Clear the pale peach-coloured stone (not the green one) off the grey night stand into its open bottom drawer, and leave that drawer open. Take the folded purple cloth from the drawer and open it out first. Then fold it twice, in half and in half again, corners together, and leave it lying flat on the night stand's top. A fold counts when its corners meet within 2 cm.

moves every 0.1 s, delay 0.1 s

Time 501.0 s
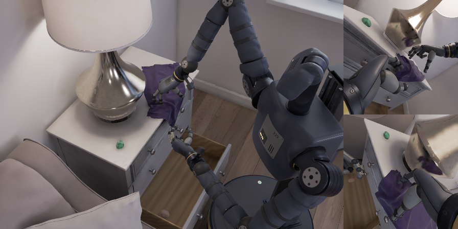C549 R499804531504600506402505481095t506477618i522575629m504600625r490540566l478539559e559687552 L515816499514503599599507486044t515483624i524423625m506424625r490459566l478461560e574814381

Ri500498499
R499501499498498500500i499496499
R498502497496495500500i499496499
R497502496495493499500i500496499
R497502496494492499500i500497499
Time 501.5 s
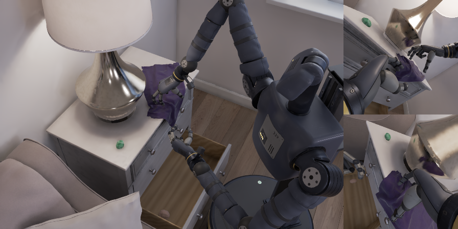C549 R498804530504600504403505477092t506477618i521570627m504600625r490540566l478539559e560689554 L515816499514503599599507486044t515483624i524423625m506424625r490459566l478461560e574814381

R497502496494493499500i500497499
R498503496494493499500
R497503496495493499500
R497503496495493499500
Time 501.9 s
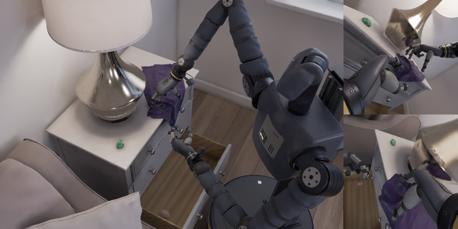C549 R497805528506600495406504466091t506477618i521566626m504600625r490540566l478539559e561693559 L515816499514503599599507486044t515483624i524423625m506424625r490459566l478461560e574814381

R497503496494492499500
R497502496494493499500
R497502496494493499500
R497503496494493499500
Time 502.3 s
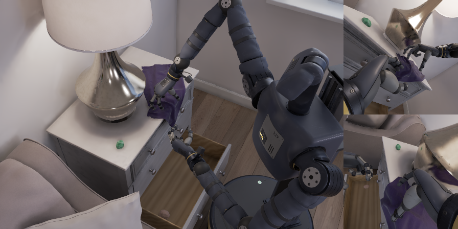C549 R496806526509599488411502455091t506477618i521566626m504600625r490540566l478539559e560698563 L515816499514503599599507486044t515483624i524423625m506424625r490459566l478461560e574814381

R497503496495493500500e499516510
R496503496495493500500e499516510
R496503496494493499500
R497504496495493499500
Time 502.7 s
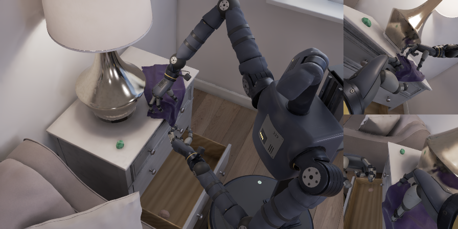C549 R494808524511598481416499445091t506477618i521566626m504600625r490540566l478539559e559705567 L515816499514503599599507486044t515483624i524423625m506424625r490459566l478461560e574814381

R498508497496495499500
R499510498
R500507499499499500500
hold
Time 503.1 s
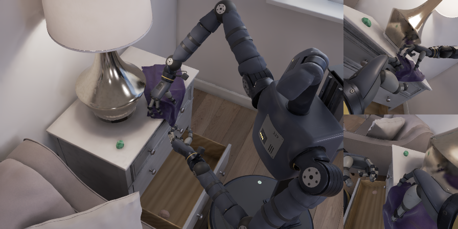C549 R493811523514596476420497440091t506477618i521566626m504600625r490540566l478539559e557711569 L515816499514503599599507486044t515483624i524423625m506424625r490459566l478461560e574814381

hold
hold
R500502499504499503500
R501504499508498507500
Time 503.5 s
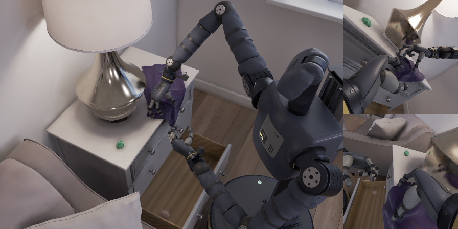C549 R493812523514596476421496439091t506477618i521566626m504600625r490540566l478539559e557712570 L515816499514503599599507486044t515483624i524423625m506424625r490459566l478461560e574814381

R501504499509498507500
R501504499507498505500
R500504499504499503500
R500503500
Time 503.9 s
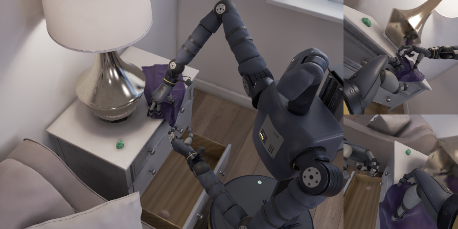C549 R493814523506599488423497436091t506477618i521566626m504600625r490540566l478539559e557710569 L515816499514503599599507486044t515483624i524423625m506424625r490459566l478461560e574814381

hold
hold
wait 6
R500501500
R500502500500499500500
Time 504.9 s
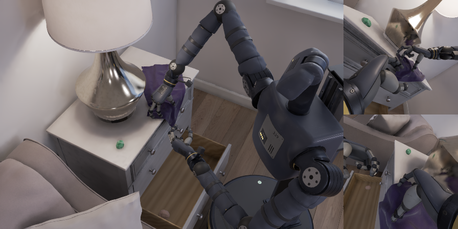C549 R493814523505599488423496436091t506477618i521566626m504600625r490540566l478539559e557710569 L515816499514503599599507486044t515483624i524423625m506424625r490459566l478461560e574814381

R500503500
R500504500
R500505500
hold
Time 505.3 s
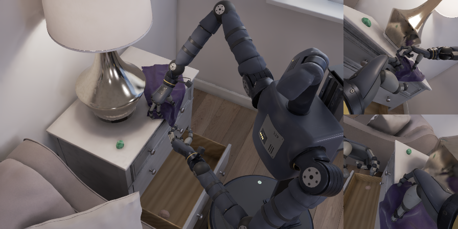C549 R493815523505599488424496436091t506477618i521565625m504599625r490540566l478539559e556711569 L515816499514503599599507486044t515483624i524423625m506424625r490459566l478461560e574814381

hold
hold
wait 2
Rt499494496
Rt499493496
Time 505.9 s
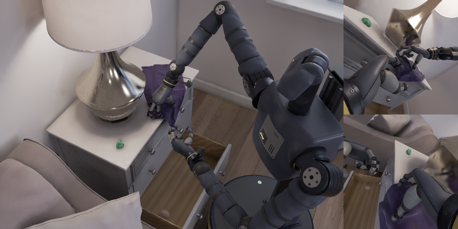C549 R493815523505599488424496436090t506477617i521564625m504599625r490540566l478539559e557712569 L515816499514503599599507486044t515483624i524423625m506424625r490459566l478461560e574814381

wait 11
R501505501
hold
hold
hold
Ri500491498
hold
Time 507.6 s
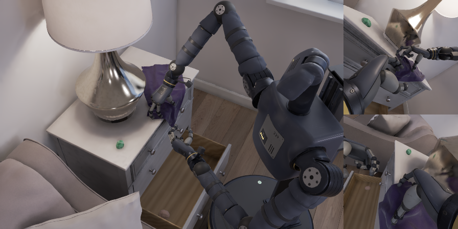C549 R493815523504599488424495436094t506473615i521564625m504599625r490540566l478539559e557712569 L515816499514503599599507486044t515483624i524423625m506424625r490459566l478461560e574814381

Ri500491498
Ri500491498m500502501
Ri500491498m499501502
Rm499500502
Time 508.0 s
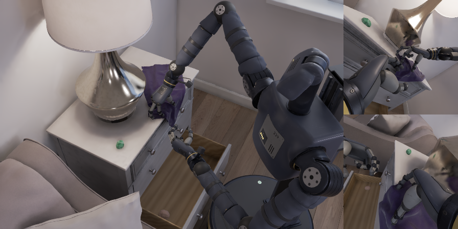C549 R493815523504599488424495436089t506473615i521552623m504600624r490540566l478539559e557712570 L515816499514503599599507486044t515483624i524423625m506424625r490459566l478461560e574814381

R501504500m498499503
Rm498500502
hold
Rm499502500
Rm500504499
hold
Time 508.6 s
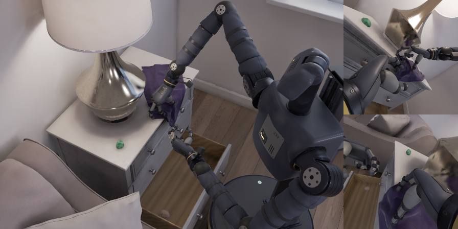C549 R493815522503599488424494436086t506473615i521547622m503599626r490540566l478539559e557712570 L515816499514503599599507486044t515483624i524423625m506424625r490459566l478461560e574814381

Rm501505499
R500501501
R500497500
R500491500m500499501
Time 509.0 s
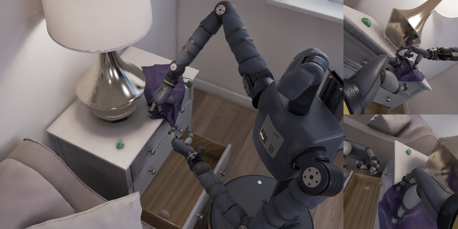C549 R493815523504599488424495436088t506472615i521547622m504603625r490540566l478539559e557712570 L515816499514503599599507486044t515483624i524423625m506424625r490459566l478461560e574814381

R501486500m500497501
R502484500
R502485500m500498500
hold
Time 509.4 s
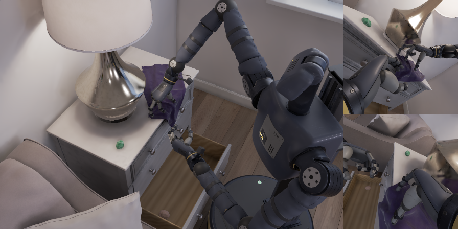C549 R493810523505599488424496436087t506472615i521547622m504601625r490540566l478539559e558707567 L515816499514503599599507486044t515483624i524423625m506424625r490459566l478461560e574814381

R501498500
hold
hold
R502496501500498501500t509521509i502522504m502494500
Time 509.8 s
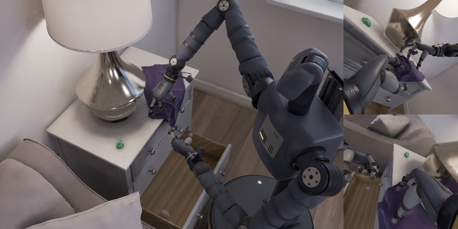C549 R494808523505599488424496436087t506472615i521547622m504600625r490540566l478539559e559705567 L515816499514503599599507486044t515483624i524423625m506424625r490459566l478461560e574814381

R504492503501495503500t509527510i503533504m502488500
R504492504501494504500m501488500
R503494504501493503500t503517502m500488500
R501496504501492502500t501512500m500495500
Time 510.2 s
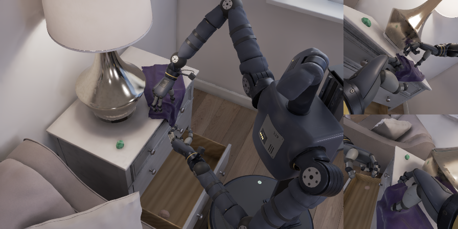C549 R495805524502599490429494430071t514498625i524579626m506588625r490540566l478539559e562704568 L515816499514503599599507486044t515483624i524423625m506424625r490459566l478461560e574814381

R499498506502492502500t500510500m500495500
R499499506502492503500t500505500m500499500
R499499505502492503500t500506500i499496499m500494499r500501499l501500499
R499499506502492502500t500501500i499500500m500498500r500501500l501500500
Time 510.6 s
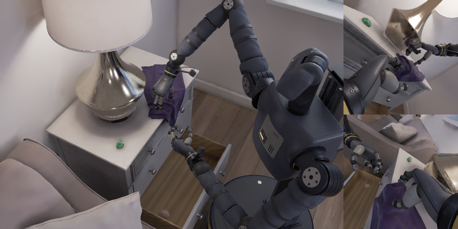C549 R495804527499600492438493422057t515509625i524580626m506583625r490540566l478539559e564705569 L515816499514503599599507486044t515483624i524423625m506424625r490459566l478461560e574814381

R498499506502492502500
R498499505501492503500t501511499i500496500m500495500r500500499l500500499
R499499505501492503500t500503500i501501500m501500500r500499500l500500501
R500500506502492502500t500506500i500498500m500498500l500501500
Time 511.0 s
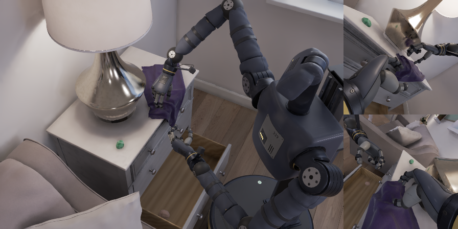C549 R494804529496600494449493414047t515516624i523577625m506578625r490540565l479539559e564707570 L515816499514503599599507486044t515483624i524423625m506424625r490459566l478461560e574814381

R499500506502492502500t500496500i500503500m500503500r500500501l500500501
R499499505502492503500t500497500
R499499505502492503500
R499499505502492502500
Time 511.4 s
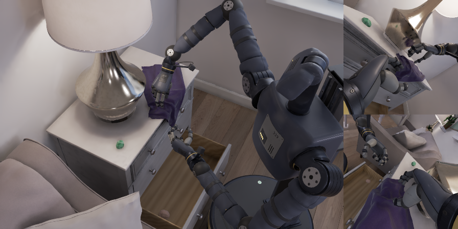C549 R493804532492600497460494409051t515514625i523580625m506580625r490540566l479539560e564708571 L515816499514503599599507486044t515483624i524423625m506424625r490459566l478461560e574814381

R498499506502492502500
R499500506502492502500
R500500505502492503500
R499499506502492503500
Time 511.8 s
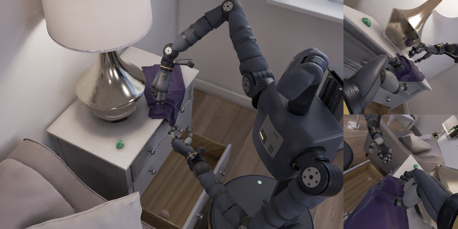C549 R493803535489599499472496404052t515514625i523580625m506580625r490540566l479539560e564710571 L515816499514503599599507486044t515483624i524423625m506424625r490459566l478461560e574814381

R499499506502492502500
R499499504501493502500
R499499504501495502500
R500499502501497501500
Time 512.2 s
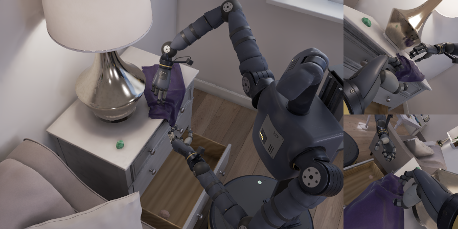C549 R492803537486599499483497402052t515514625i523580625m506580625r490540566l479539560e564712572 L515816499514503599599507486044t515483624i524423625m506424625r490459566l478461560e574814381

R500500500
hold
hold
Rt499492500i498494500m498508500
Rt497488501m498514501
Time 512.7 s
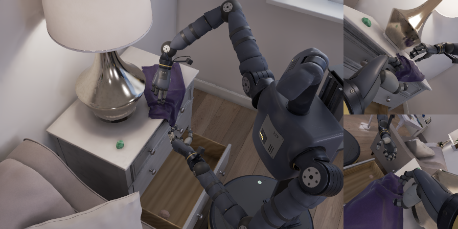C549 R492803537485599500485498401052t515514625i523580625m506580625r490540566l479539560e564712572 L515816499514503599599507486044t515483624i524423625m506424625r490459566l478461560e574814381

Rt496482499i498495500m498514501
Rt496478496m499514499
Rt497478494m500511499
Rt498481493
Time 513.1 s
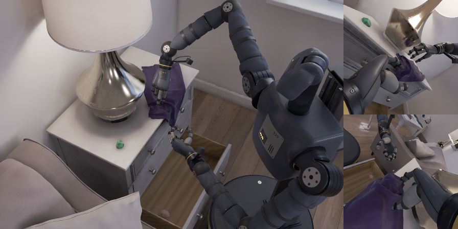C549 R492803537485599500485498401076t511494624i521574625m504597626r490540566l479539560e564712572 L515816499514503599599507486044t515483624i524423625m506424625r490459566l478461560e574814381

Rt499484493m500503500
Rt499489494
hold
hold
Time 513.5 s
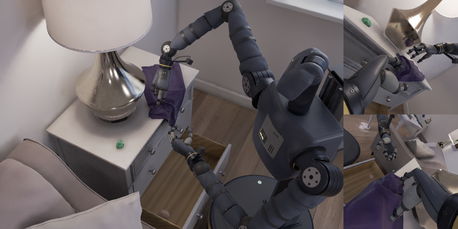C549 R492803537485599500485498401096t510476618i521574625m504604625r490540566l479539560e564712572 L515816499514503599599507486044t515483624i524423625m506424625r490459566l478461560e574814381

R500500498499503499500
R501501496499506498500
R501502495499508497500
R501502494498509497500
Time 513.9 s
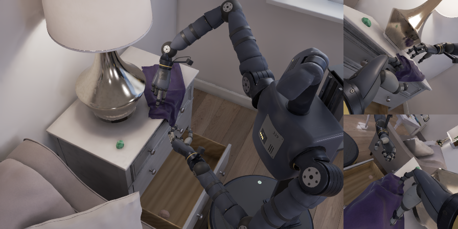C549 R492803537487599500480497402096t509471614i521574625m504604625r490540566l479539560e564711572 L515816499514503599599507486044t515483624i524423625m506424625r490459566l478461560e574814381

R501501493498509497500
R501501494498509497500
R501502494498508497500
R501502494498508497500
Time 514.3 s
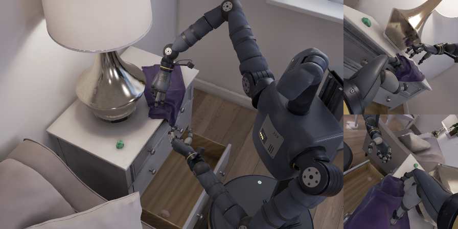C549 R493804534491600498467495406096t509471614i521574625m504604625r490540566l479539560e563710571 L515816499514503599599507486044t515483624i524423625m506424625r490459566l478461560e574814381

R501502494498508497500
R502502494498509496500
R501502494499509496500
R501501494499508497500
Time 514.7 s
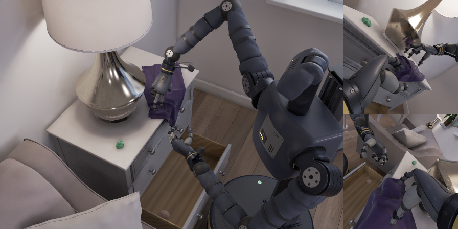C549 R493805531496600496454495411096t509471614i521574625m504604625r490540566l479539560e563709570 L515816499514503599599507486044t515483624i524423625m506424625r490459566l478461560e574814381

R501501494498508497500
R501502494498509497500
R501502494498509497500
R501502494498508497500
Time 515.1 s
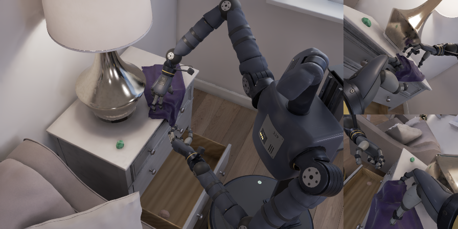C549 R494806528501600494443495418096t509471614i521574625m504604625r490540566l479539560e562707569 L515816499514503599599507486044t515483624i524423625m506424625r490459566l478461560e574814381

R502502494498508497500
R501502494498509497500
R500505495499508497500
R499508495499506498500
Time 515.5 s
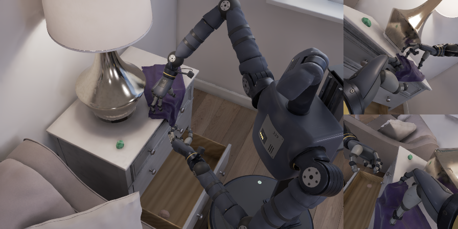C549 R494807526505599490432496427096t509471614i521574625m504604625r490540566l479539560e561706568 L515816499514503599599507486044t515483624i524423625m506424625r490459566l478461560e574814381

R498509495499503499500
R498509496
R498506498
hold
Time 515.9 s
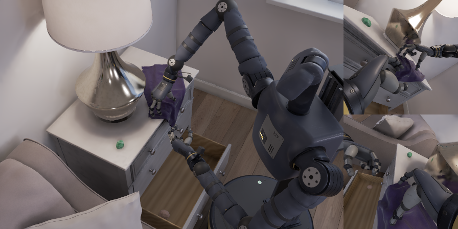C549 R494811524506599489428497431096t509471614i521574625m504604625r490540566l479539560e558708568 L515816499514503599599507486044t515483624i524423625m506424625r490459566l478461560e574814381

hold
hold
R501500500500501500500i500493500m500503500
hold
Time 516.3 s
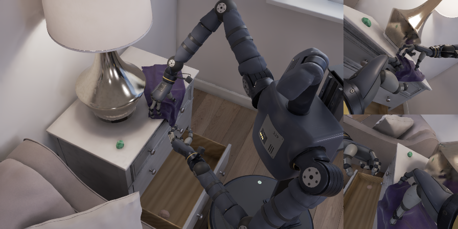C549 R494811524506599489428497431096t509471614i521574625m504604625r490540566l479539560e557708568 L515816499514503599599507486044t515483624i524423625m506424625r490459566l478461560e574814381

R500499500i500495500m500502500
hold
hold
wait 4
R501503500499501500500
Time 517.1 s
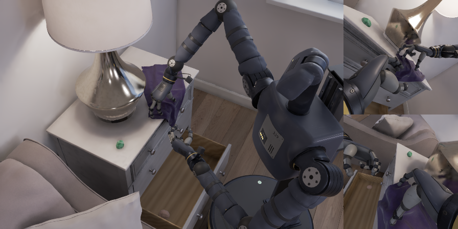C549 R494811524506599489428497431096t509471614i521567625m504606625r490540566l479539560e558708568 L515816499514503599599507486044t515483624i524423625m506424625r490459566l478461560e574814381

R503506500498502501500
R502507500
R501506500499501500500
R500504500499501500500
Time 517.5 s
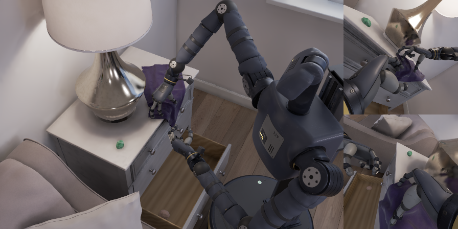C549 R494814524505599487426495433096t509471614i521567625m504606625r490540566l479539560e559711570 L515816499514503599599507486044t515483624i524423625m506424625r490459566l478461560e574814381

R500502500
hold
R500500500
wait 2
R500501500
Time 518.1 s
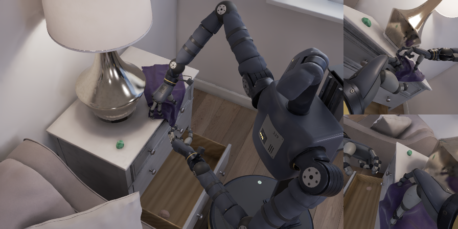C549 R494815524505599486426494433096t509471614i521567625m504606625r490540566l479539560e559712571 L515816499514503599599507486044t515483624i524423625m506424625r490459566l478461560e574814381

R501503500
R501504500
R500505500
hold
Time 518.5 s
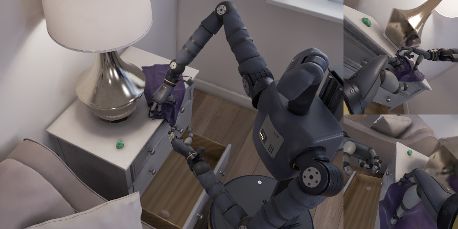C549 R494815524505599486426494433096t509471614i521567625m504606625r490540566l479539560e559713571 L515816499514503599599507486044t515483624i524423625m506424625r490459566l478461560e574814381

R501505501
hold
hold
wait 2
R501505500501501499500
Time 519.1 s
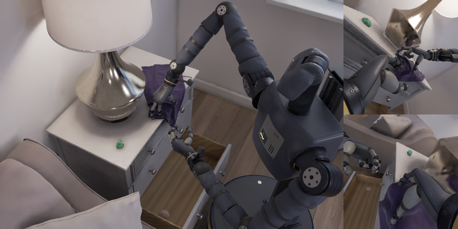C549 R494815524504599485426493433096t509471614i521567625m504606625r490540566l479539560e559714571 L515816499514503599599507486044t515483624i524423625m506424625r490459566l478461560e574814381

R501504500502501498500
R501504501503500497500
R501505501
hold
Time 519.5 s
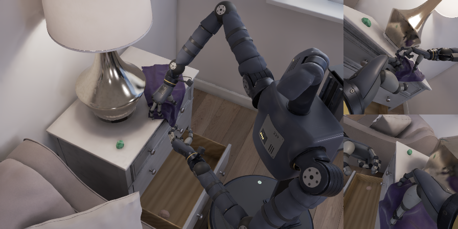C549 R494815523506599487425495434096t509471614i521567625m504607625r490540566l479539560e557712570 L515816499514503599599507486044t515483624i524423625m506424625r490459566l478461560e574814381

R501506501
Rm499499500
Rm499499501
hold
hold
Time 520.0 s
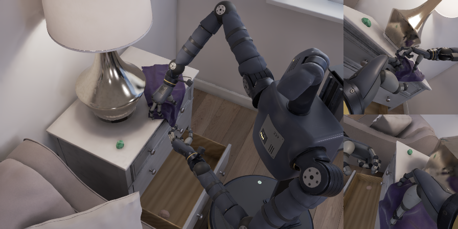C549 R494815523505599487425495434096t509471614i521566625m504606625r490540566l479539560e557712570 L515816499514503599599507486044t515483624i524423625m506424625r490459566l478461560e574814381

Ri500494500
hold
Ri500494500
Ri500492499m499501500
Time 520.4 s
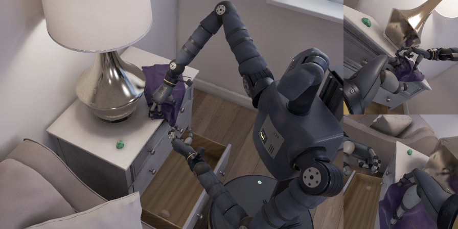C549 R494815523505599487425495434096t509470614i521564625m504605626r490540566l479539560e557712570 L515816499514503599599507486044t515483624i524423625m506424625r490459566l478461560e574814381

Ri500492499m499502500
Ri500491498m499503499
Ri499492498
Rm499503499
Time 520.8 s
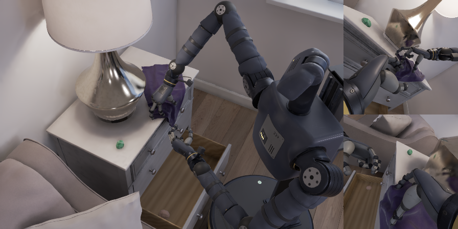C549 R494815523505599487425495434095t509471614i521555624m504606625r490540566l479539560e557712570 L515816499514503599599507486044t515483624i524423625m506424625r490459566l478461560e574814381

hold
Rm499501501
Rm499500502
Rm500498503
Rm500497503
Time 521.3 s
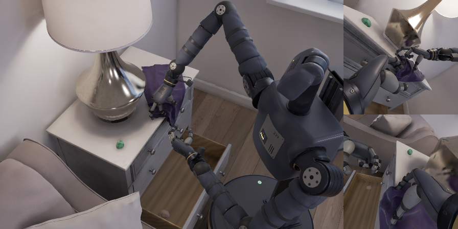C549 R494815524505599487425495434093t509470614i520550623m504608625r490540566l479539560e557712570 L515816499514503599599507486044t515483624i524423625m506424625r490459566l478461560e574814381

R501502500m499496503
R501498500m499495502
R502492501501500498500m499495500
R503487502m499500498
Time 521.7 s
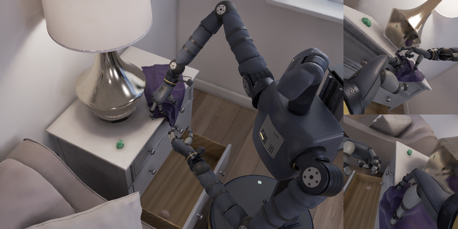C549 R494815524505599487425495434093t509470614i520550623m504606627r490540566l479539560e558711570 L515816499514503599599507486044t515483624i524423625m506424625r490459566l478461560e574814381

R505484504m500502498
R507486508m501503499
R510491513
R513495515
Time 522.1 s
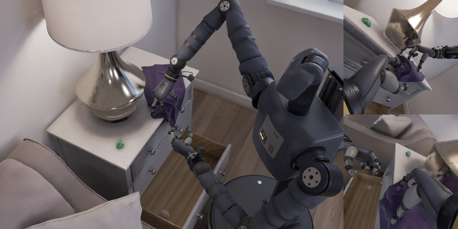C549 R496809526506599488425496434092t509470614i520550623m503605626r490540566l479539560e561706568 L515816499514503599599507486044t515483624i524423625m506424625r490459566l478461560e574814381

R514497514
R511499511
R506500506
hold
